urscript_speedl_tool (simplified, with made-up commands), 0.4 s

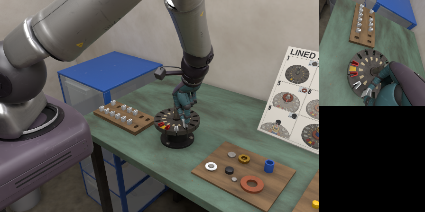R 52 478 773, 9 97 -23, -34 25 91, 5, tips 15 32 124, 16 60 125, 7 45 63, -10 43 56, -22 42 51. Base. Camera 592, -3 48 87, 100 6 0

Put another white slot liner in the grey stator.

speedl(in_tool([-0.001, 0.017, 0.006, -0.06, -0.01, 0.01]), a=5)
rq_move(255)
set_thumb([0.000, 0.000, 0.000])
set_index([0.000, 0.000, 0.000])
set_middle([0.000, 0.000, 0.000])
set_ring([0.000, 0.000, 0.000])
set_little([0.000, 0.000, 0.000])
set_base([0.000, 0.000, 0.000])
